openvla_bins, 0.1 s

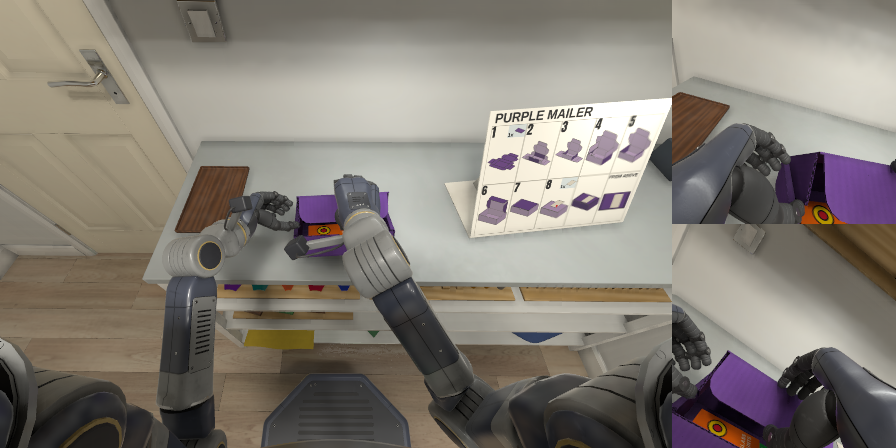R 12 -32 571, -8 14 99, -6 -99 14, 44, tips 15 17 125, 21 77 125, 4 75 125, -12 77 121, -28 78 109. L -103 -21 631, 73 11 68, 38 76 -53, 43, tips 15 -18 125, 21 -76 125, 4 -76 125, -12 -77 122, -28 -79 109. Base. Head 0 55. Camera 1415, 0 -57 -82

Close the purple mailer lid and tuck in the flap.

128 131 127 128 128 128 119 128 128 128 128 128 128 128 128 128 128 128 128 128 128 128 129 131 128 128 128 128 115 128 129 128 128 128 128 128 128 128 128 128 128 128 128 128 128 128 128 128 128
